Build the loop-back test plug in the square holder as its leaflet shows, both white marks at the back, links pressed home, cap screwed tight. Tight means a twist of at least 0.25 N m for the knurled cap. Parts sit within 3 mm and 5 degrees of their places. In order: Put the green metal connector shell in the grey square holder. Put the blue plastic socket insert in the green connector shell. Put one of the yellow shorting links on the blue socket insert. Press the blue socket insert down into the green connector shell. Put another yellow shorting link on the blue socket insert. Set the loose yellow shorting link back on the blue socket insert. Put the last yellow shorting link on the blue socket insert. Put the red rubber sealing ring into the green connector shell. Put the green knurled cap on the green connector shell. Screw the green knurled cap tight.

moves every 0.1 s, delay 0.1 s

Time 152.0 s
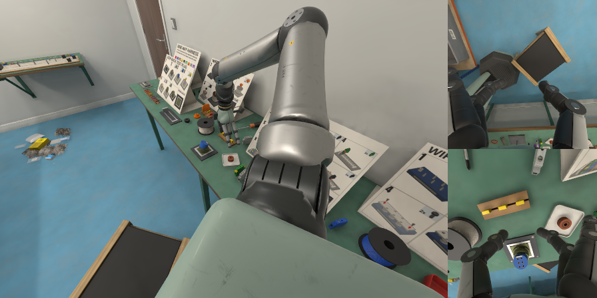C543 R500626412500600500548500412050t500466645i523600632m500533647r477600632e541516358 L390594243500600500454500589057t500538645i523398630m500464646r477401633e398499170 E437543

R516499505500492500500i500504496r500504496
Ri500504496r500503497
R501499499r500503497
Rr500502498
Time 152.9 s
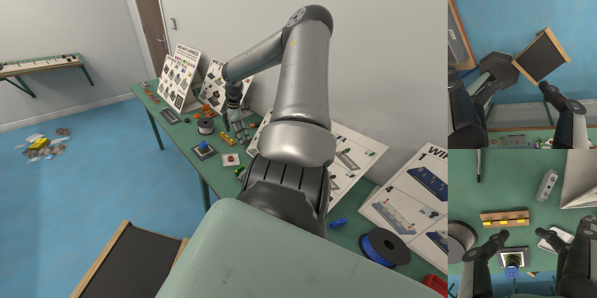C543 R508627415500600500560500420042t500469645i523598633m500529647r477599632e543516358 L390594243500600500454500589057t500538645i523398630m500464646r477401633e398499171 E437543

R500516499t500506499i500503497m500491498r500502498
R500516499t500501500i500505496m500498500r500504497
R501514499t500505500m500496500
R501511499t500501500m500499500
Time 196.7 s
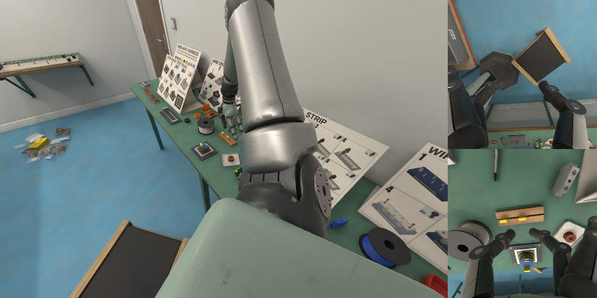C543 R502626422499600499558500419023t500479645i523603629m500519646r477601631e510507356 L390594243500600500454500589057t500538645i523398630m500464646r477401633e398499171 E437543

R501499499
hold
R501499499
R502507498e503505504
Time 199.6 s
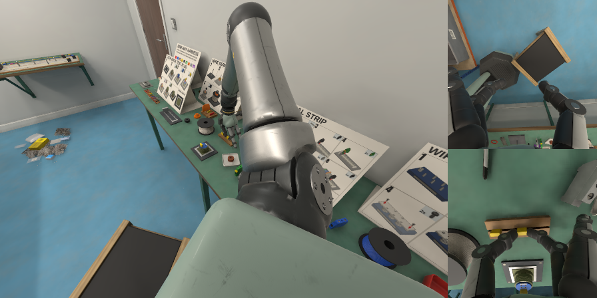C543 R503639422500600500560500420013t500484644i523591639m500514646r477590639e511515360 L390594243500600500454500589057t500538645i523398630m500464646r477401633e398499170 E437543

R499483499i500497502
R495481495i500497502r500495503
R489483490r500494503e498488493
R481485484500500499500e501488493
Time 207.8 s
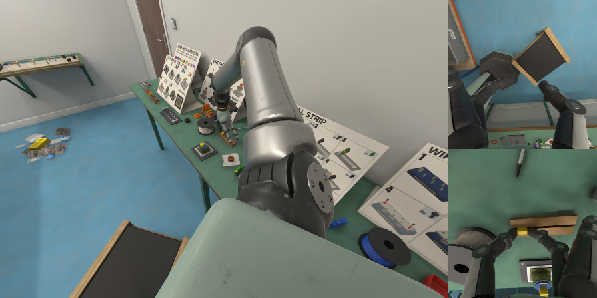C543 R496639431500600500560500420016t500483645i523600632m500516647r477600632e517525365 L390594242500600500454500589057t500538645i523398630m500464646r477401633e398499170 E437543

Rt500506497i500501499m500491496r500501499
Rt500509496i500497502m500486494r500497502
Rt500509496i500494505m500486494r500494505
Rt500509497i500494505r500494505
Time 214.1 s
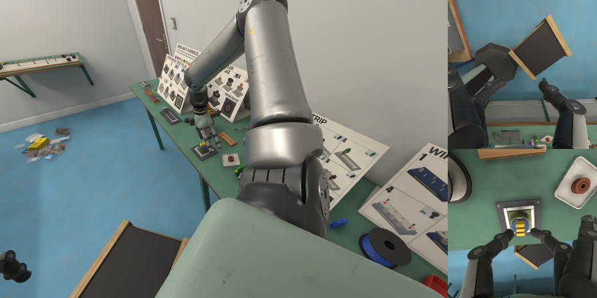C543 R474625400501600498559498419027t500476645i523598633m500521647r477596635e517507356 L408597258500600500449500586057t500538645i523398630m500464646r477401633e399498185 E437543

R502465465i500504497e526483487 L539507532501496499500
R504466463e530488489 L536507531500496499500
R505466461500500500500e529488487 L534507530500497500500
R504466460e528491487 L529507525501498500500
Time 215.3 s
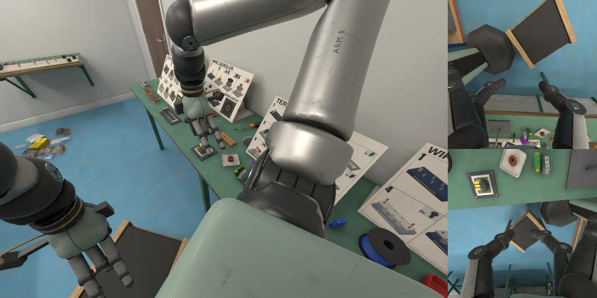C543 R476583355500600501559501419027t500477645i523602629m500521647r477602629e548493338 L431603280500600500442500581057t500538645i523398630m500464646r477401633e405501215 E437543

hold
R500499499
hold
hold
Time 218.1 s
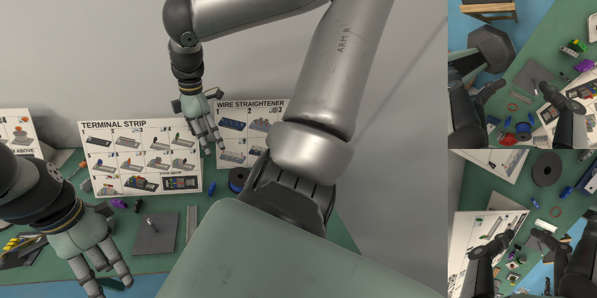C543 R476582352500600500559500419027t500477645i523602629m500521647r477602629e545492338 L431603280500600500442500581057t500538645i523398630m500464646r477401633e406501211 E437543

B500500424
B500500428
B500500434
B500500438
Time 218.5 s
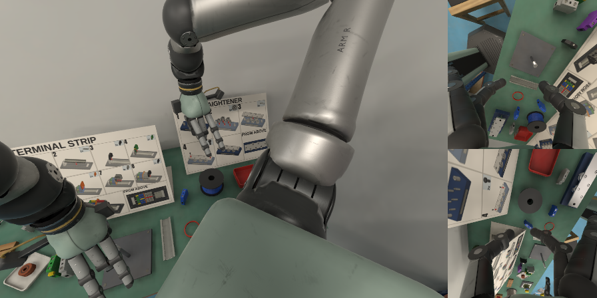C543 R476582352500600500559500419027t500477645i523602629m500521647r477602629e546492338 L431603280500600500442500581057t500538645i523398630m500464646r477401633e405501212 E437543

B500500442
B500500448
B500500452
B500500459
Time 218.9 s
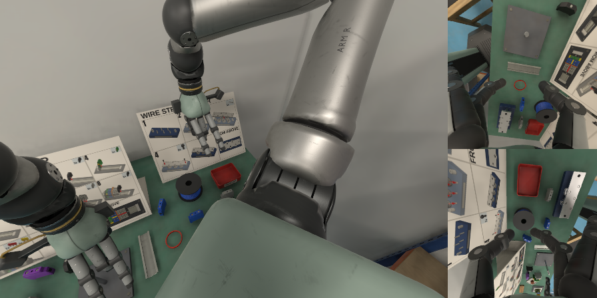C543 R476582352500600500559500419027t500477645i523602629m500521647r477602629e547492337 L431603280500600500442500581057t500538645i523398630m500464646r477401633e405501213 E437543

B500500465
B500500472
B500500478
B500500485
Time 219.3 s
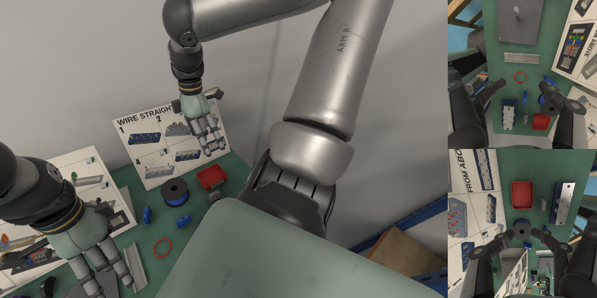C543 R476582352500600500559500419027t500477645i523602629m500521647r477602629e547492337 L431603280500600500442500581057t500538645i523398630m500464646r477401633e405501214 E437543

B500500493
hold
hold
hold
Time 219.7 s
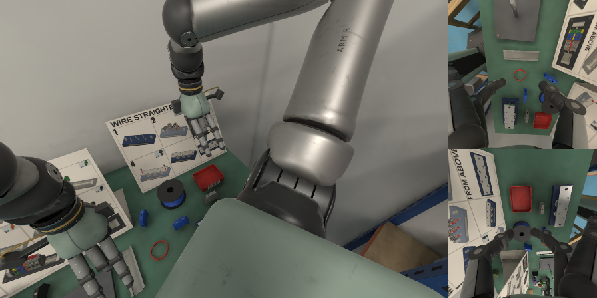C543 R476582352500600500559500419027t500477645i523602629m500521647r477602629e549492337 L431603280500600500442500581057t500538645i523398630m500464646r477401633e405501215 E437543

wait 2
Lt500502501m500498501
Lt500511504m500489503
Lt500522504m500477503
Lt500531501m500472501
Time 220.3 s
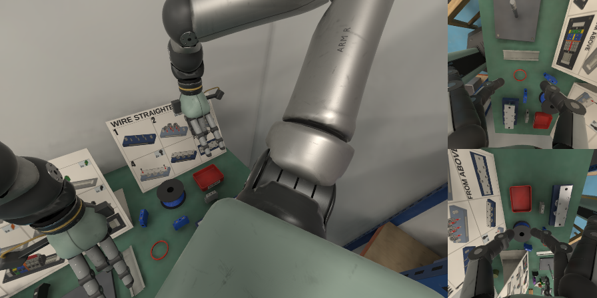C543 R476582352500600500559500419027t500477645i523602629m500521647r477602629e549492337 L431603280500600500442500581068t500543647i523398630m500458648r477401633e405501215 E437543

Lt500527498m500473498
Lt500518497m500482497
Lt500509497
Lt500506498
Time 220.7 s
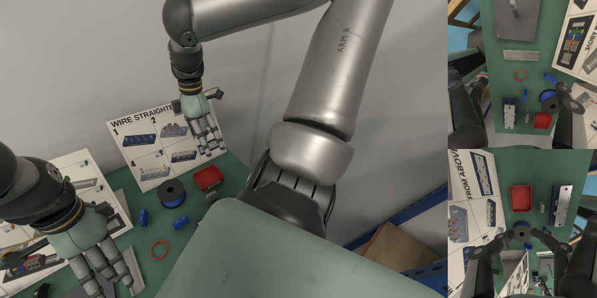C543 R476582352500600500559500419027t500477645i523602629m500521647r477602629e549492337 L431603280500600500442500581126t500572647i523398630m500428648r477401633e405501215 E437543

hold
L503503500501498500500t500499499m500503499
L507511502501495499500t500494500m500507500
L512520505502491497500t500490500m500510500
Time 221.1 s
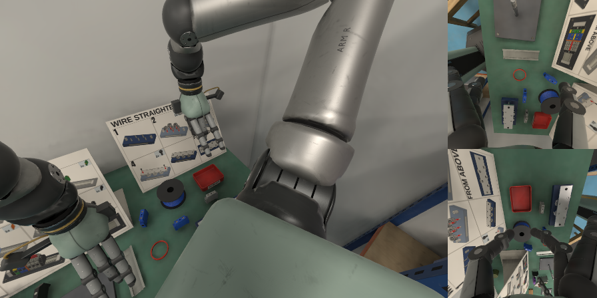C543 R476582353500600500559500419027t500477645i523602629m500521647r477602629e549492337 L432604280500600501440499580126t500574645i523398630m500428647r477401633e405502215 E437543

L515527508503488496500t500489500m500510500
L516530509504486496500t500490499m500511499
L517530508504486497500t500492499m500510499
L517528505504487497500t500494500m500510500
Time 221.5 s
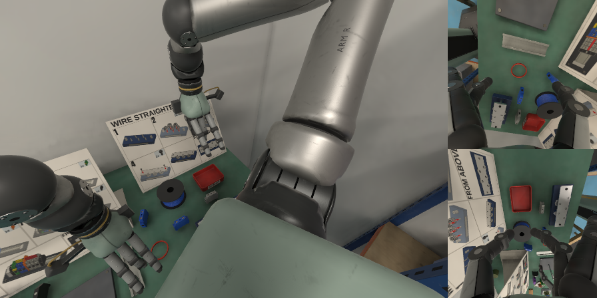C543 R476582352500600500559500419027t500477645i523602629m500521647r477602629e549492337 L439616284505600505426500567102t500562645i523398630m500442647r477401633e402511220 E437543

L514524503504490497500t500494500m500510500
L509517502503493498500t500494500m500511499
Lt500492500m500512494
Lt500491500m500512490
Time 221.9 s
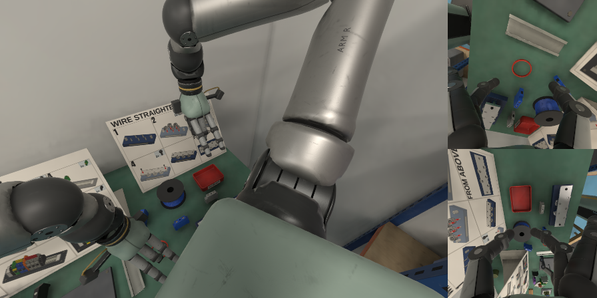C543 R476582352500600500559500419027t500477645i523602629m500521647r477602629e549492337 L444626286507599510418500557084t500556645i523398630m500454646r477401633e399520225 E437543

L500499499t500491499m500506493
Lt500491497m500504494
Lt500491494m500501497
Lt500491491
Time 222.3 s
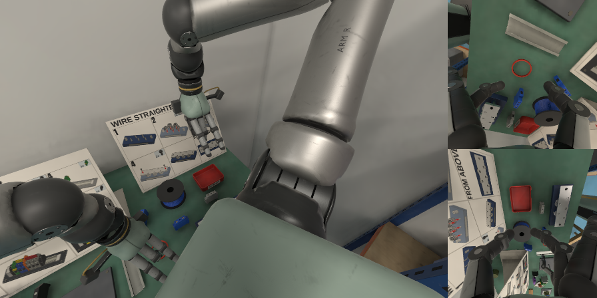C543 R476582352500600500559500419027t500477645i523602629m500521647r477602629e549492337 L444626286507599510418500557064t500546644i523398630m500464637r477401633e399520225 E437543

Lt500494495m500501499r500496497
Lt500496501i500501501m500507498r500498498
Lt500500499i500500499m500499500r500497497
Lt500499498m500501500
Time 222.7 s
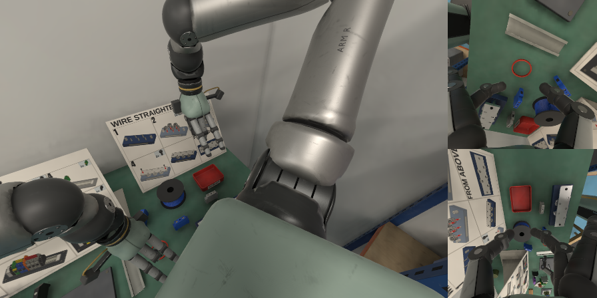C543 R476582352500600500559500419027t500477645i523602629m500521647r477602629e549492337 L444626286507599510418500557052t500538639i523398630m500468635r477399631e399520225 E437543

Lt500497498i500501501m500504499r500501501
L500501499t500500496i500497498m500498500r500499499
L501507500e503502506
L503515501
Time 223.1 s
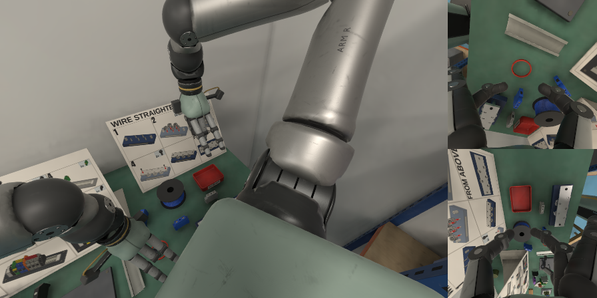C543 R476582352500600500559500419027t500477645i523602629m500521647r477602629e549492337 L444626286507599510418500557050t500536635i523400632m500468635r477399630e399520225 E437543

L504522502
L504526501
L503526501
L503523501
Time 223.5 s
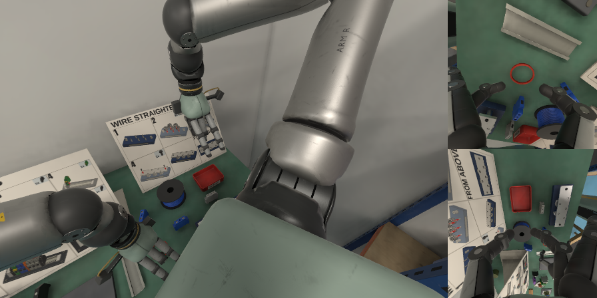C543 R476582352500600500559500419027t500477645i523602629m500521647r477602629e549492337 L445637287507599510418500557054t500537634i523399631m500465635r477398629e399526229 E437543

L503519500
L502515500
L501510499
L501506499
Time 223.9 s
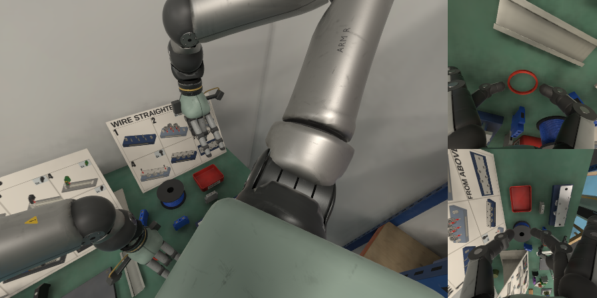C543 R476582352500600500559500419027t500477645i523602629m500521647r477602629e549492337 L446645288507599510418500557055t500537634i523399631m500465635r477398629e400532233 E437543

L501503499
hold
hold
L501502499t500497496m500503495
L501503499t500496496m500505496
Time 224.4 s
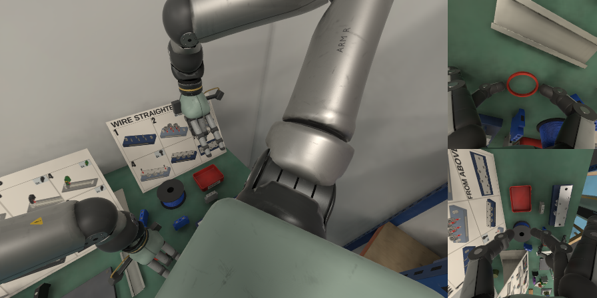C543 R476582352500600500559500419027t500477645i523602629m500521647r477602629e549492337 L446646288507599511418500557054t500537633i523399631m500465635r477398629e400534233 E437543

L502503499
L501502499t500497498m500505499
Lt500500503m500501500
L500501499t500499503i500501500m500504499r500503503
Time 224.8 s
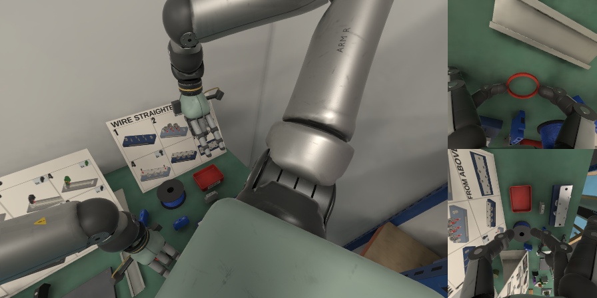C543 R476582352500600500559500419027t500477645i523602629m500521647r477602629e549492337 L446647288507599510418500557047t500534629i523399631m500469631r477398629e400535234 E437543

Lt500498503i500504503m500505499r500506505
L500502498t500497501i500506505m500506498r500506505
Lt500496499i500506505m500506498r500506505
Lt500496498i500506505r500506505
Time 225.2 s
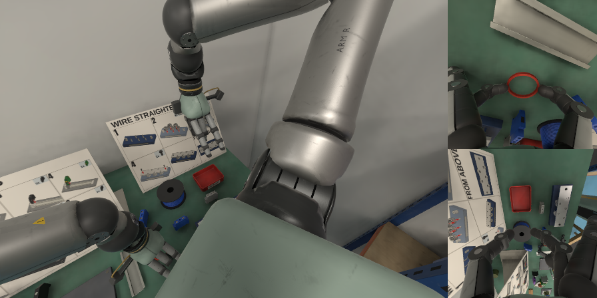C543 R476582353500600500559500419027t500477645i523602629m500521647r477602629e548492337 L446647289507599510418500557047t500534631i523401633m500470631r477403634e400534234 E437543

Li500507505r500507505
Lr500506504
hold
L499499499i500506505r500505503
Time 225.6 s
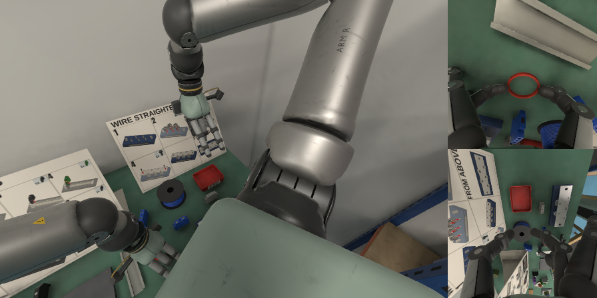C543 R476582352500600500559500419027t500477645i523602629m500521647r477602629e548492337 L446647288508599510418501557046t500535630i523401633m500470630r477408638e400535234 E437543

L500495499
L500491500i500506505r500506503
L501487499i500505504r500505503e504488499
L500479498r500505502e503483496
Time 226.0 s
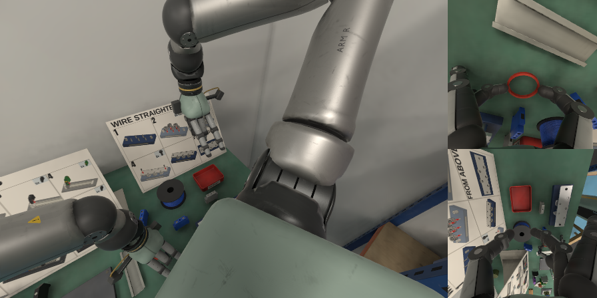C543 R476582352500600500559500419027t500477645i523602629m500521647r477602629e549492337 L446644289508599510418501557046t500534630i523407637m500470630r477414641e400533233 E437543

L498471497
L491464492
L483459485
L475460478
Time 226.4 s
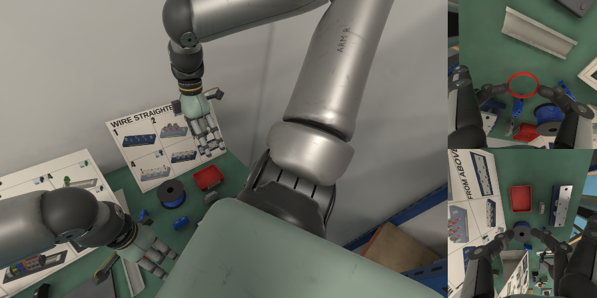C543 R476582352500600500559500419027t500477645i523602629m500521647r477602629e548492337 L443631286507599511418500557046t500534630i523408638m500470630r477418643e399525228 E437543

L469468473
L465477470499499500500
L463484467499497500500e488488454
L462491465500494500500e489493453
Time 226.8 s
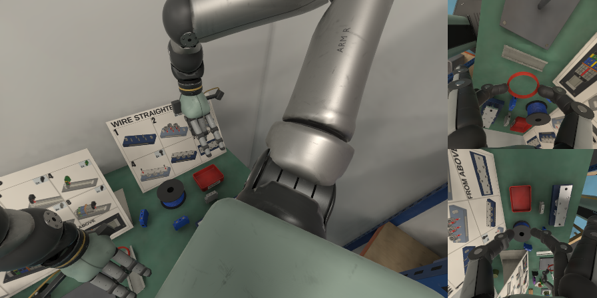C543 R476582352500600500559500419027t500477645i523602629m500521647r477602629e549492337 L429618275507599510417500556046t500534630i523408638m500470630r477418642e393515210 E437543

L461494464500491500500e489498453
L460495463499488500500
L460496464499487500500
L461498466500486500500
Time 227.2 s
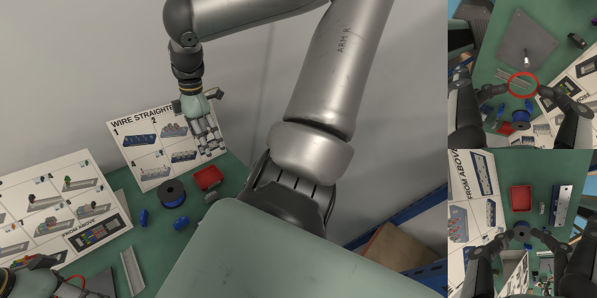C543 R476582353500600500559500419027t500477645i523602629m500521647r477602629e549492337 L412616260506599511410501543046t500534630i523408638m500470630r477418642e388514188 E437543

L460499465500485501500
L459501464500485501500e501505460
L460502465500485500500
L461503466500485500500
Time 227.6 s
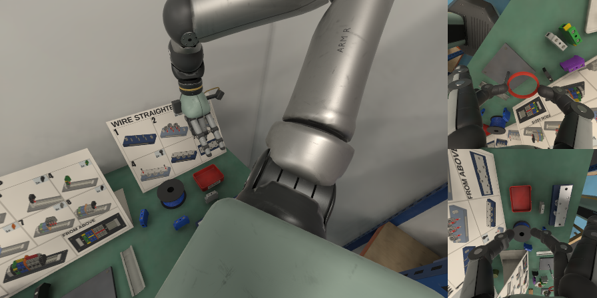C543 R476582353500600500559500419027t500477645i523602629m500521647r477602629e549492337 L394616245503599513403500522046t500534630i523408638m500470630r477418642e387517169 E437543

L459503465499484500500
L459504466499484500500
L461505468500485501500
L461505468500486501500e503517476
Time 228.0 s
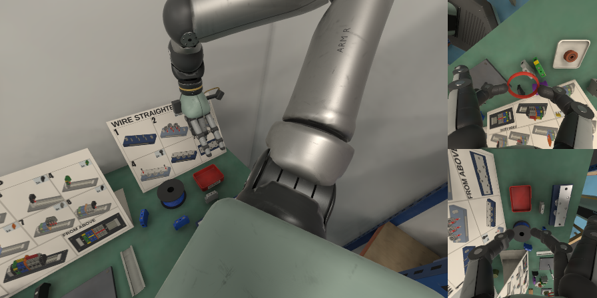C543 R476582353500600500559500419027t500477645i523602629m500521647r477602629e549492337 L376618231501599513400501498046t500534630i523408638m500470630r477418642e388522154 E437543

L462504467500487500500
L462505465499488500500
L462506464499489501500
L463506466500493501500
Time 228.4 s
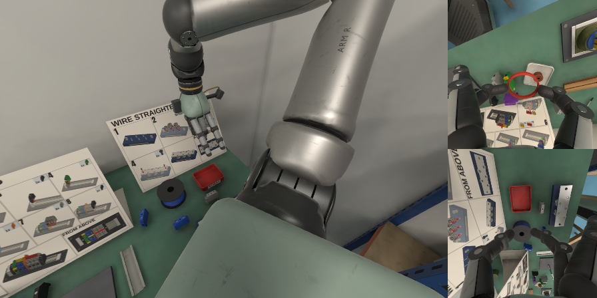C543 R476581353500600500559500419027t500477645i523602629m500521647r477602629e549492337 L358620216499599512402501479046t500534630i523408638m500470630r477418642e390528144 E437543

L463507466500496501500t500496498m500504500r500500501e502505493
L462508467e499508497
L462510468e496513499
L465513470
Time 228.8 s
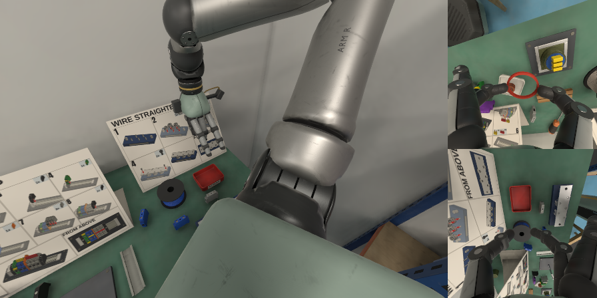C543 R476581353500600500559500419027t500477645i523602629m500521647r477602629e549492337 L341624202498599513403501474046t500533629i523408638m500470631r477417643e391532139 E437543

L470514474
L480515483
L491514493e495514504
L498509497m500506498
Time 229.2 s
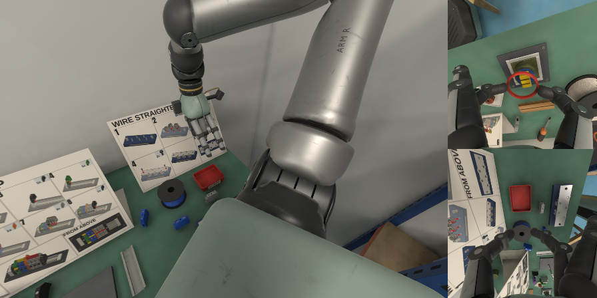C543 R476582353500600500559500419027t500477645i523602629m500521647r477602629e549492338 L330631192498599512403501474046t500533629i523408638m500469631r477418643e389536141 E437543

hold
hold
hold
hold
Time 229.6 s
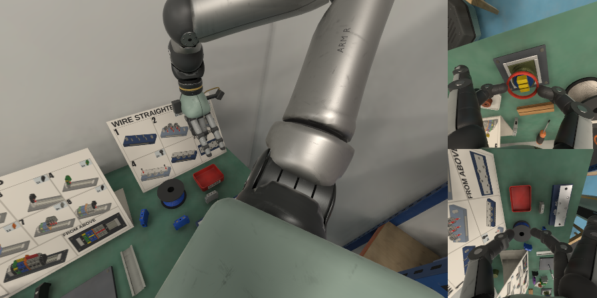C543 R476582353500600500559500419027t500477645i523602629m500521647r477602629e549492337 L329632192497599512403500474046t500533629i523408638m500470631r477418643e388539140 E437543

hold
L501499501
L501499502
hold
hold
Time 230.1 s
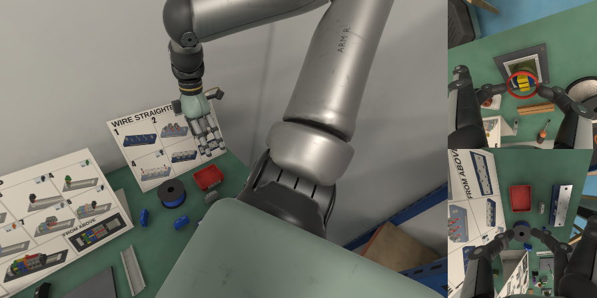C543 R476582353500600500559500419027t500477645i523602629m500521647r477602629e549492337 L329632192497599512403500474046t500533629i523408638m500470631r477418643e388539141 E437543

hold
L499503502492499496500
L496506504484499493500
L496507506486500494500
L498508504492500497500
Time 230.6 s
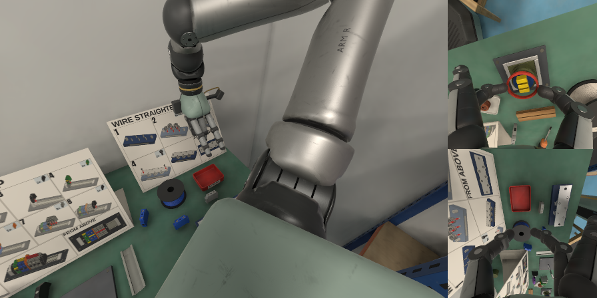C543 R476582353500600500559500419027t500477645i523602629m500521647r477602629e549492338 L328634193502600501404503473046t500533629i523408638m500470631r477418643e384538152 E437543

L501506500
L502503498499500500500
L502501497
L502501498
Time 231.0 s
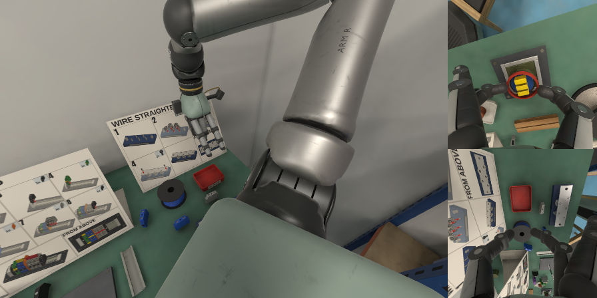C543 R476582353500600500559500419027t500477645i523602629m500521647r477602629e549492337 L328637194505600494404503473046t500533629i523408638m500470631r477418643e382539159 E437543

L501501498
L501500498
L501500498503500501500
L501501499505500502500
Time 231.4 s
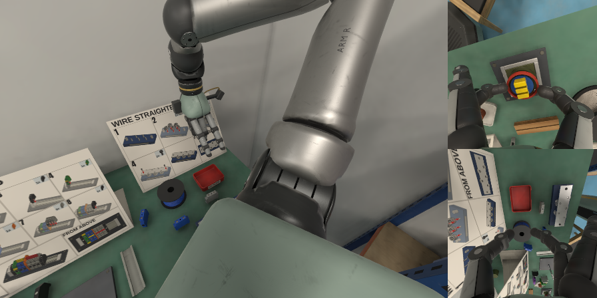C543 R476582353500600500559500419027t500477645i523602629m500521647r477602629e549492337 L329637193505600494404503473046t500533629i523408638m500470631r477418643e382539158 E437543

L501501499506500502500
L501501499506500502500
L501503500
L501503501
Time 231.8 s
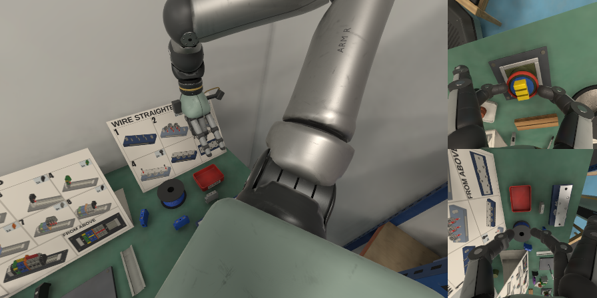C543 R476582353500600500559500419027t500477645i523602629m500521647r477602629e549492337 L328638193503600502404503473046t500533629i523408638m500470631r477418643e384540151 E437543

L501502501
hold
hold
hold
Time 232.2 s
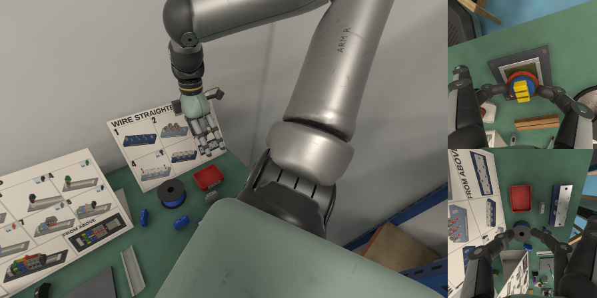C543 R476582353500600500559500419027t500477645i523602629m500521647r477602629e549492337 L328639193502600503404503473046t500533629i523408638m500470631r477418643e384541151 E437543

hold
Lt500498500m500505498
Lt500499500m500502499
Lt500500501m500499500
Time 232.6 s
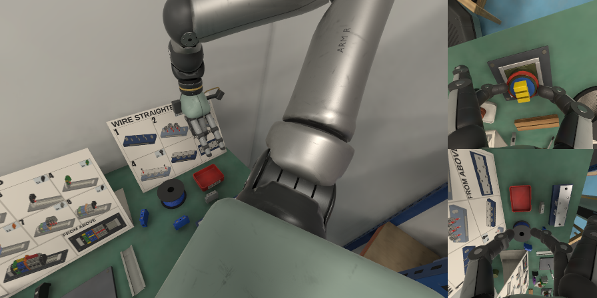C543 R476582353500600500559500419027t500477645i523602629m500521647r477602629e549492337 L328639193502600503404503473046t500533629i523408638m500470631r477418643e384541151 E437543

Lt500501501
Lt500501502m500498500
Lt500504505i500496497m500495504r500493496
Lt500507509i500494495m500492508r500487492
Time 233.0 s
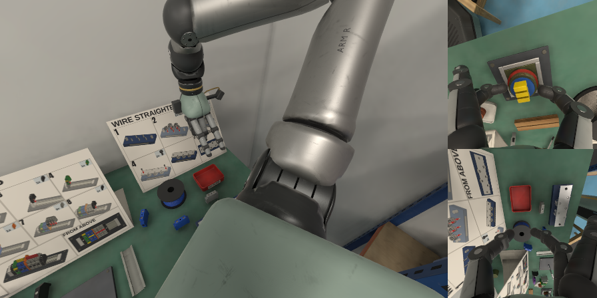C543 R476582353500600500559500419027t500477645i523602629m500521647r477602629e549492337 L328639193502600503404503473048t500534631i523408638m500469631r477418643e384541151 E437543

Lt500508511i500495496m500494509r500487491
Lt500505507i500496497m500494508r500489492
Lt500503503i500496496r500491493
Lt500502501r500493494
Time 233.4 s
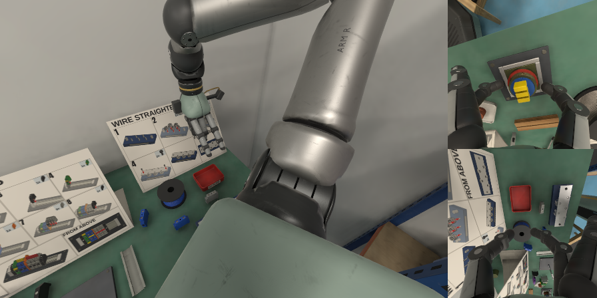C543 R476582353500600500559500419027t500477645i523602629m500521647r477602629e549492337 L328639193502600503404503473065t500542641i523405636m500460642r477403634e384541151 E437543

Lt500502500i500496497
Lt500499499
Lr500496496
Lt500498499i500496497r500496496
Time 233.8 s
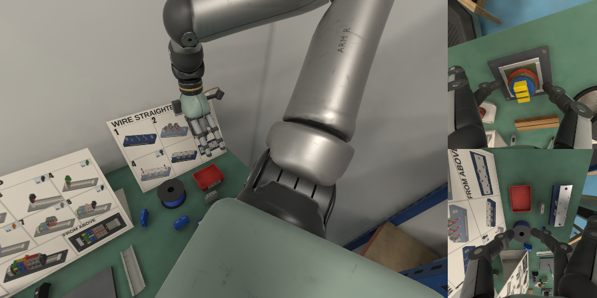C543 R476582353500600500559500419027t500477645i523602629m500521647r477602629e549492337 L328639193502600503404503473068t500544642i523403634m500458643r477402633e384541151 E437543

Li500496496r500496496
Li500496496r500496496
Lr500496496
Lr500496496
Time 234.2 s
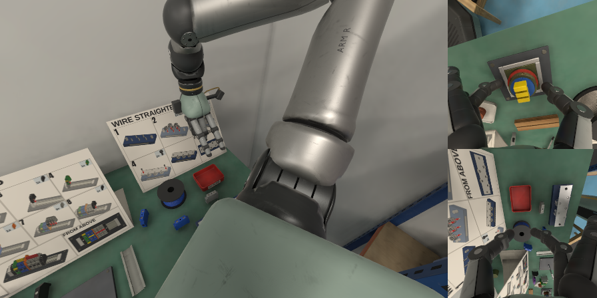C543 R476582353500600500559500419027t500477645i523602629m500521647r477602629e549492337 L328639193502600503404503473066t500542641i523399630m500458643r477402633e384541151 E437543

L501497499
L501489499
L500478500
L500466500r500496496
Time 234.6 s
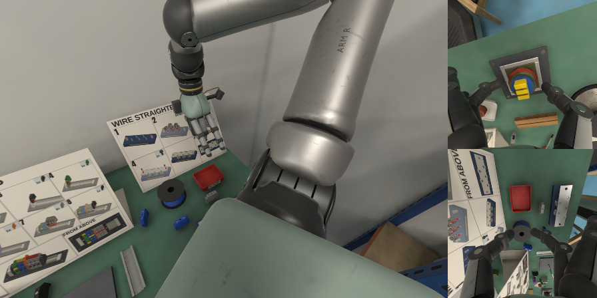C543 R476582353500600500559500419027t500477645i523602629m500521647r477602629e549492337 L328636193502600503404503473066t500542641i523398629m500458643r477402633e384540151 E437543

L501459499
L501453499
L502452499e505476504
L502456499r500496496e506473507
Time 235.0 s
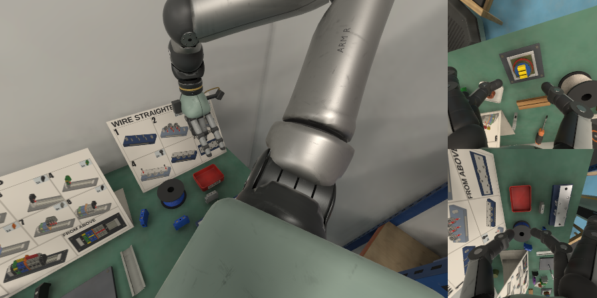C543 R476582353500600500559500419027t500477645i523602629m500521647r477602629e549492337 L328618193502600503404503473066t500542641i523398629m500458643r477402633e386533150 E437543

L502466499e505478508
L501481499e502488506
L501494500
hold
